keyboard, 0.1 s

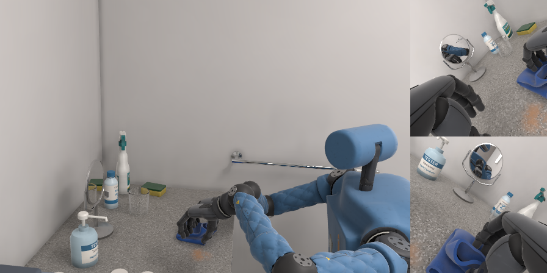R 18 696 1280, -30 95 6, -90 -30 33, 31, tips 17 23 124, 26 70 124, 6 70 124, -15 70 121. L 4 618 1085, -18 98 11, 84 21 -50, 36, tips 17 -21 123, 26 -73 125, 6 -73 125, -15 -73 121. Camera 737, 1 28 96, 100 -5 0

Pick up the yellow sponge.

R> d8 r8 s2 k1 l2 thumb 0 -2 0 index 0 1 0 middle 0 2 0 ring 0 2 0 L> x1
